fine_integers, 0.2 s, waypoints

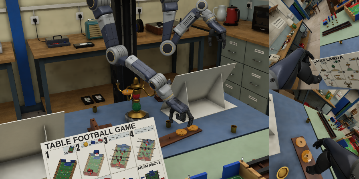R 535 38 74, 0 0 -100, 70 71 -1, 73, tips 15 3 124, 24 91 125, 7 91 125, -10 40 66, -22 40 59. L 304 401 367, 1 0 -100, -88 -47 0, 43, tips 15 -7 124, 15 -87 126, 6 -44 74, -10 -40 66, -21 -39 60. Base. Camera 1673 -650 811, -86 34 -39, 38 92 -3
53549,3806,7450,-11879,-29061,89,7345,1535,253,12425,2396,9092,12546,671,9104,12516,-973,3986,6570,-2170,3956,5920,30370,40118,36650,-26922,16152,-76,4291,1486,-719,12425,1491,-8660,12576,618,-4360,7420,-982,-4029,6626,-2109,-3884,5951,0,0,0

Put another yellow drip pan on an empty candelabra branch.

53432,4379,6371,-11998,-29023,-8,7355,1541,260,12427,2388,9134,12533,674,9106,12517,-975,3978,6567,-2130,3961,5857,30356,40115,36652,-26915,16147,-91,4289,1486,-688,12425,1493,-8677,12575,619,-4361,7430,-985,-4031,6635,-2084,-3888,5960,4,-4,0
